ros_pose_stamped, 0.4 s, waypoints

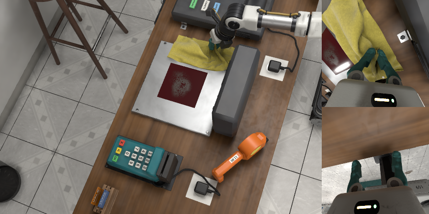R 400 46 53, 0 0 -100, 0 -100 0, 72. L 679 373 38, 35 10 -93, -71 -62 -34, 2. Camera 437 1037 1256, 26 -29 -92, -92 -36 -14
right_pose: {position: {x: 0.3995, y: 0.0460, z: 0.0533}, orientation: {x: 1.000, y: 0.000, z: -0.001, w: 0.001}}
right_gripper: {position: 0.0720}
left_pose: {position: {x: 0.6787, y: 0.3733, z: 0.0378}, orientation: {x: -0.889, y: 0.418, z: -0.142, w: 0.122}}
left_gripper: {position: 0.0020}

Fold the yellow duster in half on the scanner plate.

right_pose: {position: {x: 0.3995, y: 0.0463, z: 0.0533}, orientation: {x: 1.000, y: 0.000, z: -0.001, w: 0.001}}
left_pose: {position: {x: 0.6762, y: 0.3748, z: 0.0462}, orientation: {x: -0.888, y: 0.422, z: -0.135, w: 0.124}}
left_gripper: {position: 0.0000}
